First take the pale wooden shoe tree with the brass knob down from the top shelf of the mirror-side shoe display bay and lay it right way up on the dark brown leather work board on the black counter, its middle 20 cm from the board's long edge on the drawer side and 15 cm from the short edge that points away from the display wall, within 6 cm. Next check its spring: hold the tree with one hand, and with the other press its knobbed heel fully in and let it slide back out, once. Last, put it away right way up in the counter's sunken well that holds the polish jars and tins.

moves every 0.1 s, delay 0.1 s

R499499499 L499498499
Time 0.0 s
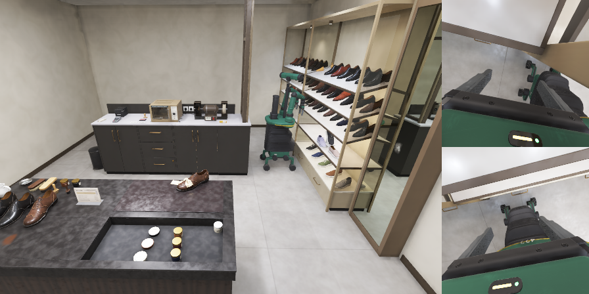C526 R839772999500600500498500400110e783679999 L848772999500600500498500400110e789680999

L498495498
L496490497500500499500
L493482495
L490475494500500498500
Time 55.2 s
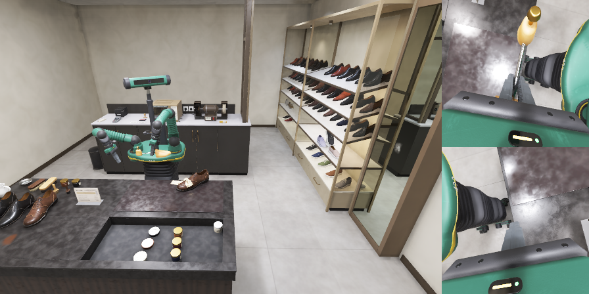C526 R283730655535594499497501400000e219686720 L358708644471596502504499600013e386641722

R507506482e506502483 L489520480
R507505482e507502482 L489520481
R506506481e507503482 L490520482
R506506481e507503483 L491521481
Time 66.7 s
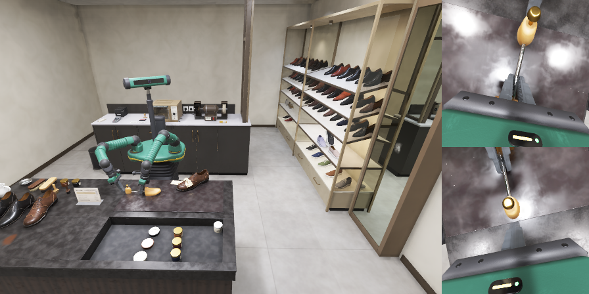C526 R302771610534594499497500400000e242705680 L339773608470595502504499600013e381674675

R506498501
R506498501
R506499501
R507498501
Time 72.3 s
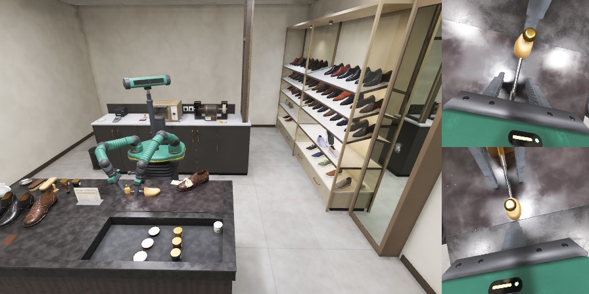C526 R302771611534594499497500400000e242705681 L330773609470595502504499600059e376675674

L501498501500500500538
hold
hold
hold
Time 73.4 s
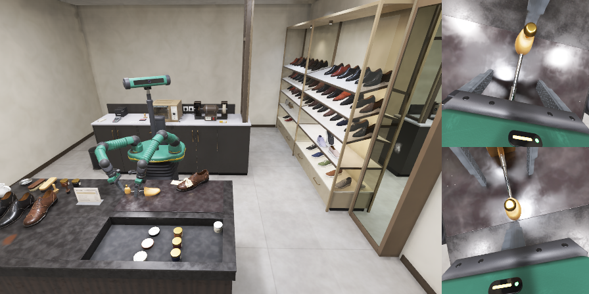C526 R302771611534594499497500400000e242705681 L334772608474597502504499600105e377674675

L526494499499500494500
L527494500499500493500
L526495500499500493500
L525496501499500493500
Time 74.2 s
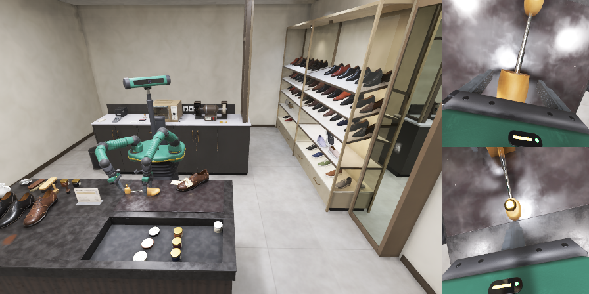C526 R302771611534594499497500400000e242705681 L356769608493600500504500600105e378670678

L527503500500500493500
L527504501500499493500
L525504501500500493500
L522505500500500494500
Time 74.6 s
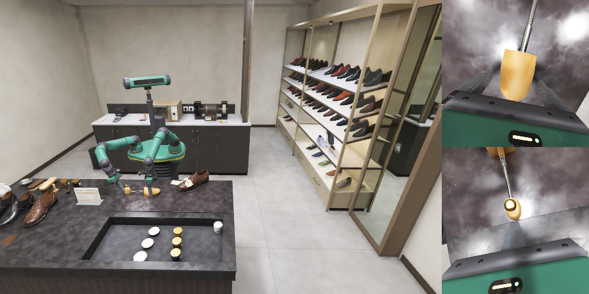C526 R302771611534594499497500400000e242705681 L367771607503600500503500600105e379670678

L520505500500500495500
L516503500499500496500
L512502500499500497500
L506500501
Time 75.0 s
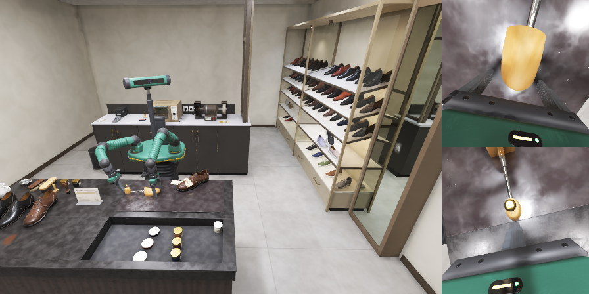C526 R302771611534594499497500400000e242705681 L374773607509600499504500600105e379671677

L502499502500500499500
hold
hold
L500499501500500500460
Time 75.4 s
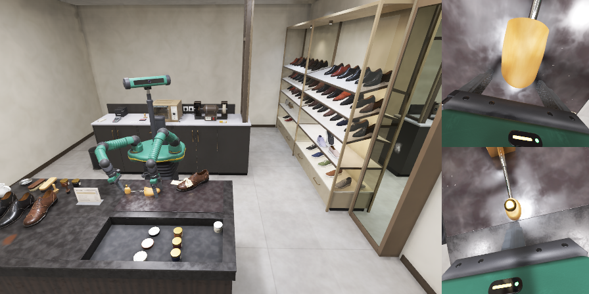C526 R302771611534594499497500400000e242705681 L375774607511599499504500600105e379671677

L499499501500500500460
L498499501500500500460
L498498501500500500473
hold
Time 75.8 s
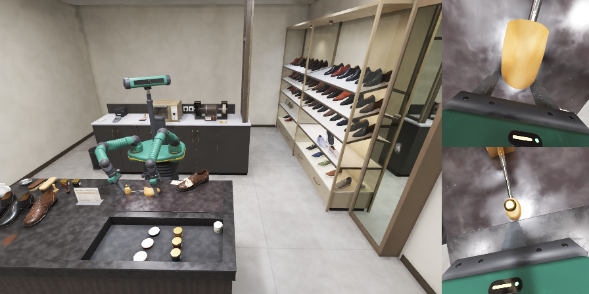C526 R302771611534594499497500400000e242705681 L374774607511599499504500600068e378671677

L498499501
hold
hold
L498499501500500501496
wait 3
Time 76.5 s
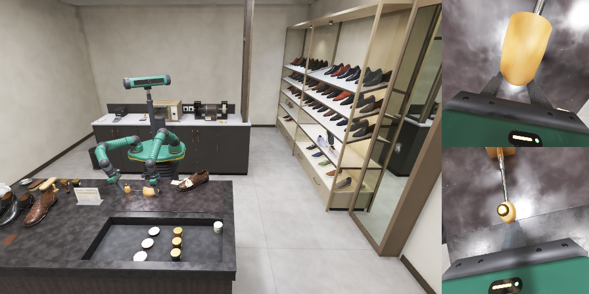C526 R301771611534594499497500400000e242704681 L374773607511599500503500600058e378671677

R504498500
R506498500
R508499501e503505497
R509499501 L498499501
R509498501
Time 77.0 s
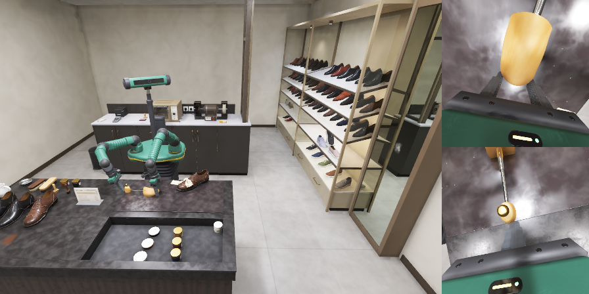C526 R302771610533594499497500400000e242705680 L375773607512599500503500600058e378671677

R509498501
R510498501
R510499501
R510499501
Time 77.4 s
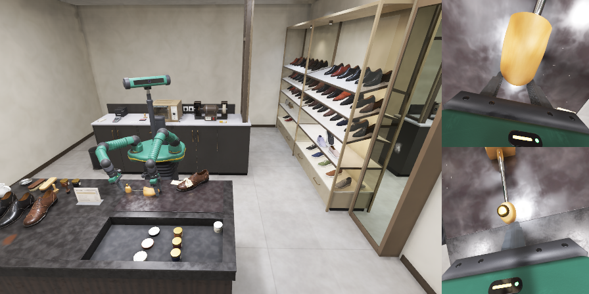C526 R303771610533594499497500400000e243705680 L375773607512599500503500600058e378671677

R511498501
R511498500
R511498500
R512498501
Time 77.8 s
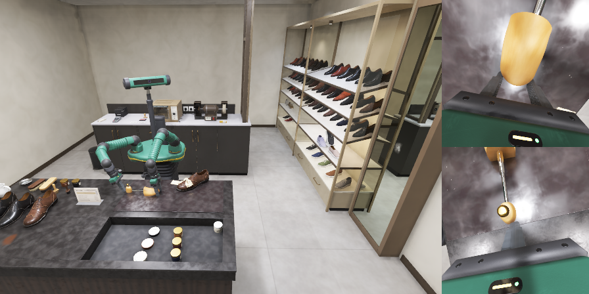C526 R305771610533594499497500400000e244705679 L375773607512599500503500600058e378671677

R512498501
R512498501
R511498501
hold
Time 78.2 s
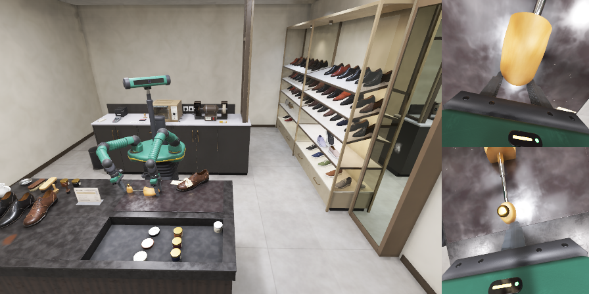C526 R306771610533595499497500400000e245704678 L376773607512599500503500600058e378671677

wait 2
R510499501
R511499501
R512499501
R512499501
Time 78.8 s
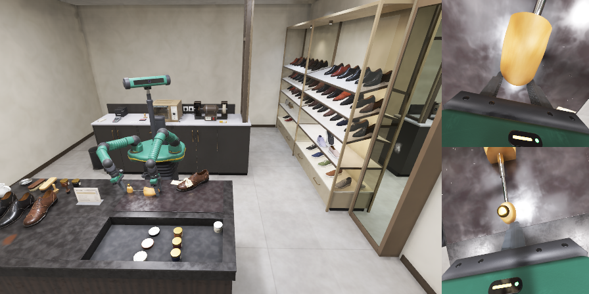C526 R307771610532595499497500400000e245704678 L376773607512599500503500600058e378671677

R513498501
R513498502
R513498502
R513499501
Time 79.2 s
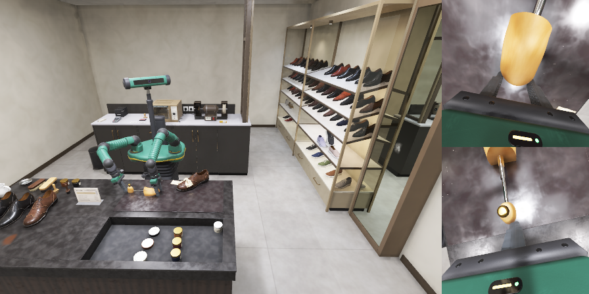C526 R308771610532595499497500400000e246704678 L376773607512599499503500600058e378671677

R513498501
R513498501
R514498501
R514498501
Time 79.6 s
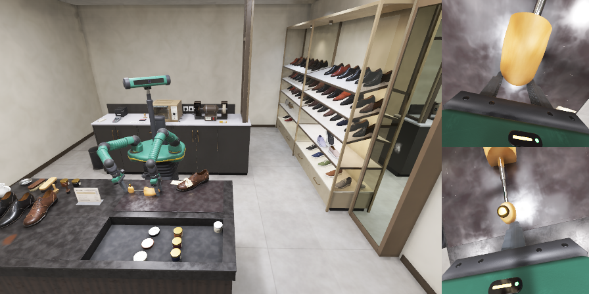C526 R309771610532595499497500400000e247704677 L376773607512599499503500600058e378671677

R514498501
R514498501
hold
R512498502
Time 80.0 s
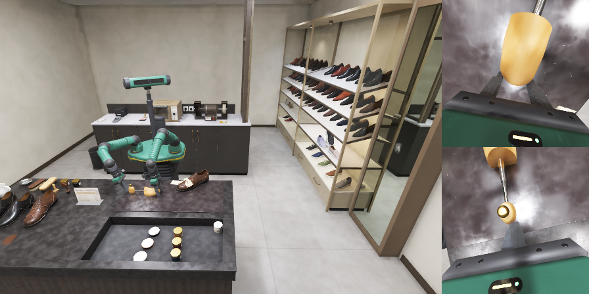C526 R311771610532595499497500400000e248704677 L376773607513599500503500600058e378671677

hold
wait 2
R512498501
R513498501
R514498502
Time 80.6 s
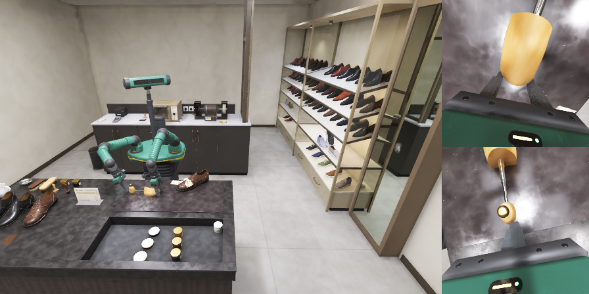C526 R311771610532595499497500400000e248704677 L377773607513599500503500600058e378671677

R514498502
R514499502
R514499502
R515498502
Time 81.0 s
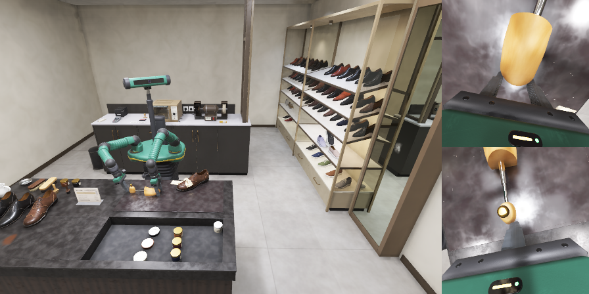C526 R312771610532595499496500400000e248704677 L377773607513599500503500600058e378671677

R515498502
R515498502
R515498502
R515498501
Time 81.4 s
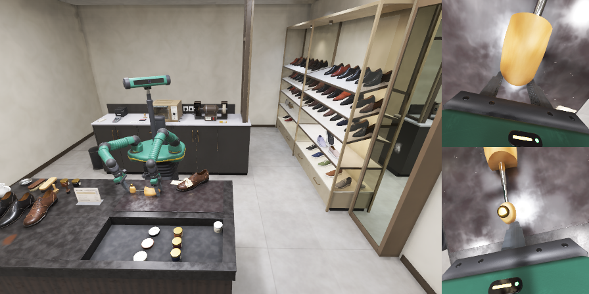C526 R313771610532595499496500400000e249703676 L377773607513599500503500600058e378671677

R515498501
hold
hold
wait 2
R515499502
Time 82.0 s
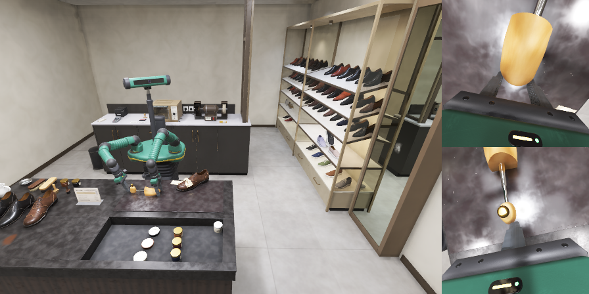C526 R314771610532595499496500400000e249703676 L377773607513599500503500600058e378671677

R516499501
R516498501e504509496
R516498502e503508497 L489500502500501503505
R516498502 L488500502
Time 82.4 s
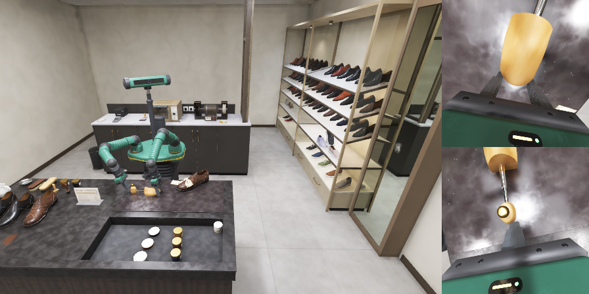C526 R315771610531595499496500400000e250704675 L377773607513599499503500600058e378671677

R516498502
hold
R516499502
R517499501
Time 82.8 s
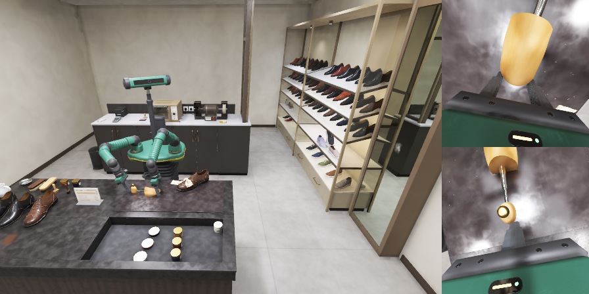C526 R315770610531595499496500400000e250704675 L377773607513599499503500600058e378671677

R517499501
R517498502
hold
hold
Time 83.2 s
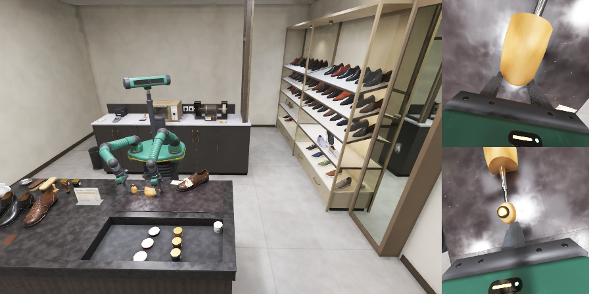C526 R316770609531595499496500400000e251704675 L378773607513599499503500600058e378671677

hold
R517499502
R518499502
hold
R519498502
R519498502
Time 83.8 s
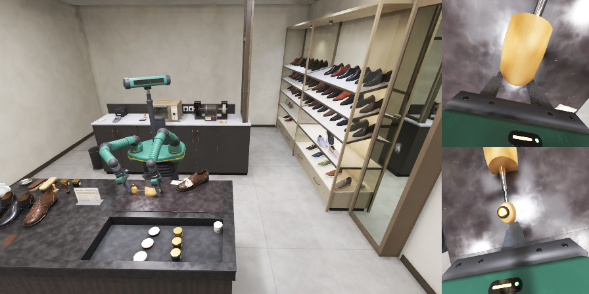C526 R316771610531595499496500400000e251704675 L378773607514599499503500600058e379671677

R520498502
hold
hold
hold
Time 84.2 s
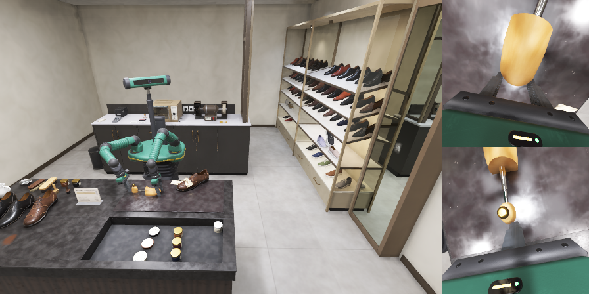C526 R317770610530595499496500400000e252704675 L378773607514599499503500600059e379671677

R517498501
R515498502
R513499502
R510499502
R506499502
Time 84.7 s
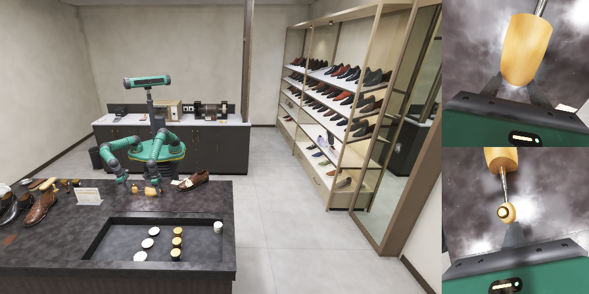C526 R317770610531595499496500400000e251704675 L378773607514599499503500600059e379671677

R505499502
R504498502
R504498501
R504498501
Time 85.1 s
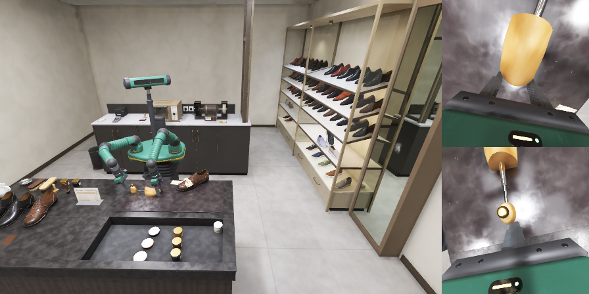C526 R313770610531595499497500400000e249704676 L377773607513599500503500600059e378671677

R503498502
R503498502
R502498501
R502499501
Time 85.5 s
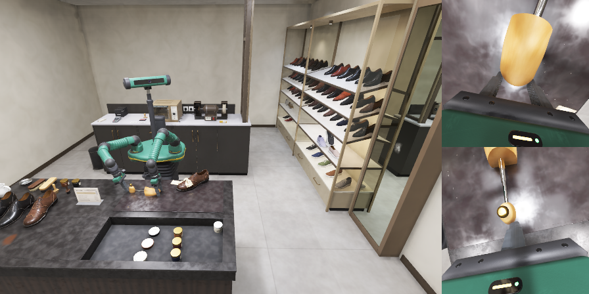C526 R311770610532595499497500400000e247704677 L377773607513599500503500600059e378671677

R502499502
R501498502
R500498502
R500498501e497507501
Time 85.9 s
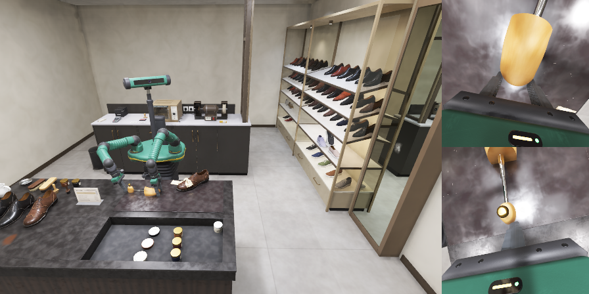C526 R308770610532595499497500400000e246704678 L376773607512599500503500600059e378671677

R500498501
R500499502
R500498502
R499498502
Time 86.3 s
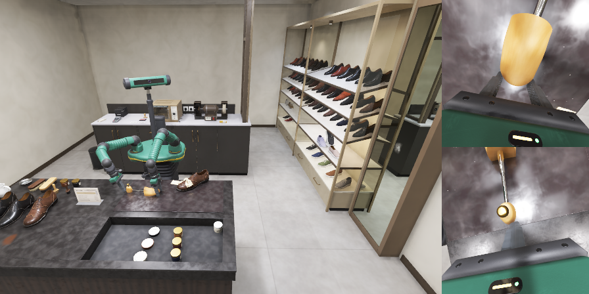C526 R305771610533594499497500400000e244705679 L376773607512599500503500600059e378671677

R499498501
R500498501
R501499501
R501498501
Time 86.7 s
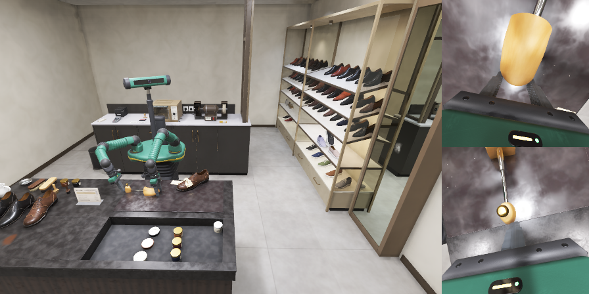C526 R303770610533594499497500400000e242705680 L375774607512599500503500600058e378671677

R501498501
R501498501
R501498501
R501498501
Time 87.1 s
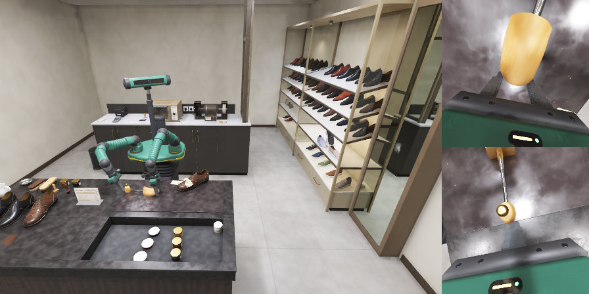C526 R302770610534594499497500400000e242705680 L375774607511599500504500600058e378671677

R500499501
R499499502
R498499502 L498499501500500500507
R497499501
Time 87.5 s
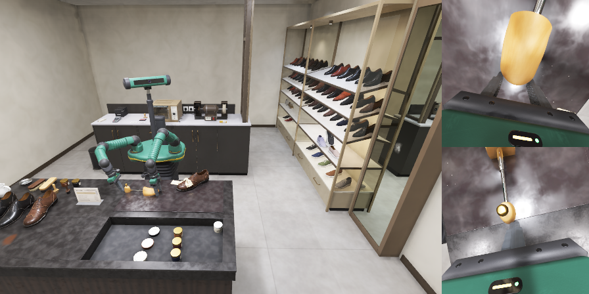C526 R301770611534594499497500400000e241705681 L374773607511599500504500600056e378671677

R496499501 L499499501500500501509
R495499502
R495498502
hold
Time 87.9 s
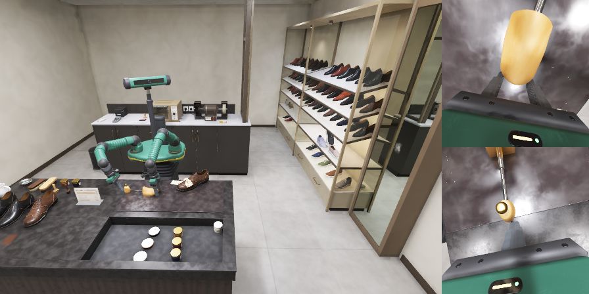C526 R299771611534594499497500400000e240705682 L374774607510599500504500600055e378671677

hold
hold
R499493502 L501499501500500500540
R497487504 L501499501500500500540
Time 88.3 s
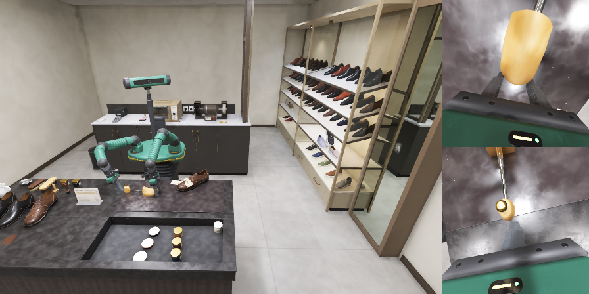C526 R299770611534594499497500400000e240705682 L374774607510599500504500600057e378671677

R495480506 L501498501500500500540
R494474508
R492470510
R491469513e494488509 L500499502
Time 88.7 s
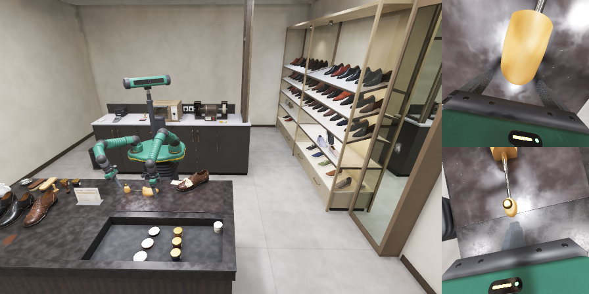C526 R295760614534594499497500400000e238699685 L374773607510599500504500600105e378671677

R491470514e493490510 L497498502500500501500
R492472515 L494496502500500502500
R493474518 L490494502500501504500
R493475520 L486493503500501505500
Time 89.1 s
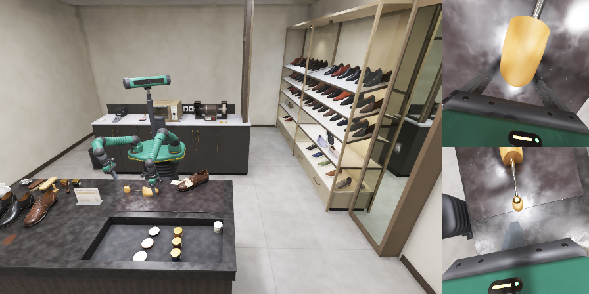C526 R292749619534594498497499400000e235695689 L372773607508600500504500600105e378671677

R492477522 L483492503500501506500
R492477524 L480492503500501506500
R492477526e490492517 L479494503500501507500
R492478527e490494517 L478495502500501507500
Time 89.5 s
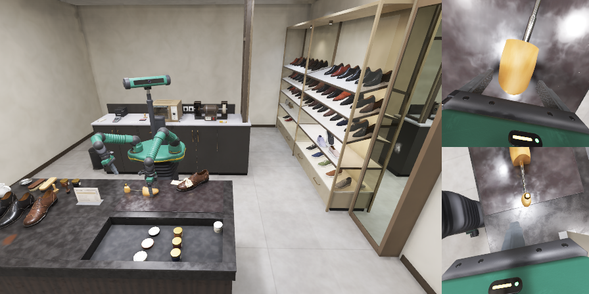C526 R288740628534594498497499400000e230689697 L364770608500600500505500600105e379670678

R493479528 L479496502501501507500
R493480529 L479497503501501507500
R493481531 L480498503500501507500
R494483533 L480499503500501507500
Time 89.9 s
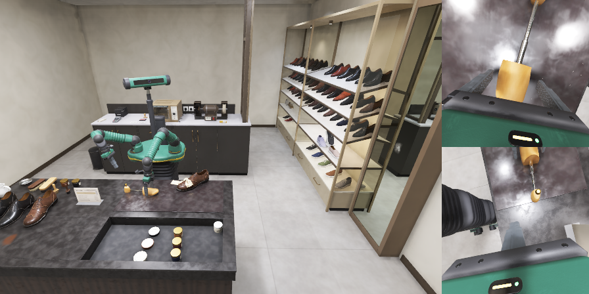C526 R284731640534594498496499400000e225685707 L354769608490599501507500600105e379670678

R495484534e490497524 L479500503501501507500
R495484535e491498525 L479502502501501507500
R496486538e491498528 L479504502500500507500
R496488539e492499529 L480504503500500507500
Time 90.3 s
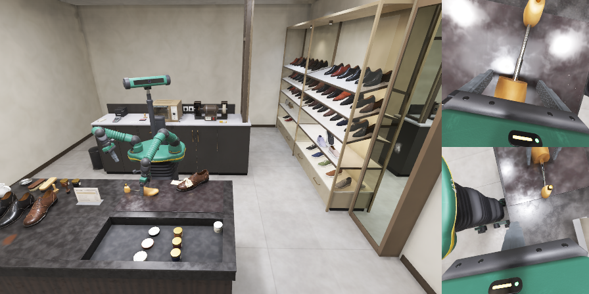C526 R281724657534594498496499400000e220682723 L343771609479598502508499600105e379672676

R496490537e492502528 L482503503501501506500
R496492533 L485504503501501505500
R497494525 L487504502500500504500
R499496517 L492503501500500503500
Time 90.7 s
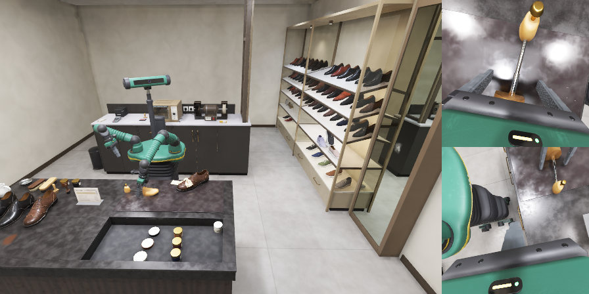C526 R279721669534594498496499400000e218682732 L337773610473596504509499600105e379674675

R501497509 L496501501
R501498504
hold
hold
L501498502499501501460
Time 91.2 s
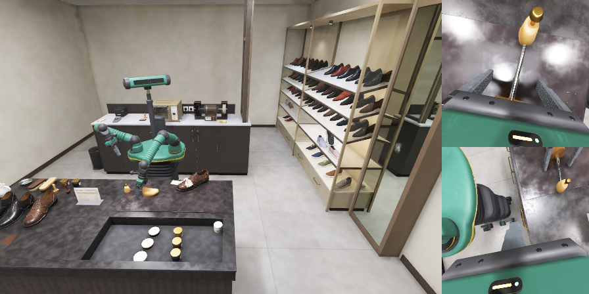C526 R279721672534594499497500400000e217683736 L335773610471596504509499600104e379675674

L501498502499502501460
L501497502500502501460
L502498501500501501460
L502499501500500500460
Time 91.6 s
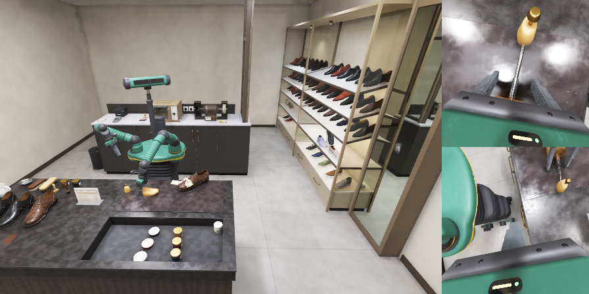C526 R279721672534594499497500400000e217683736 L335773610470595504512500599063e380675674

L501499501500500500460
L501498501500500500460
L501498501500500500473
hold
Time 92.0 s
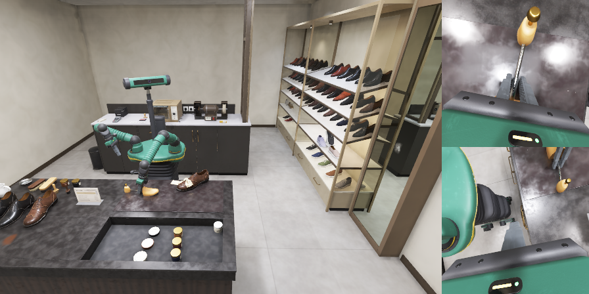C526 R279721672534594499497500400000e217683736 L335773610470595504512500599013e380675674

hold
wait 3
L501493502
L501487502
L502479503
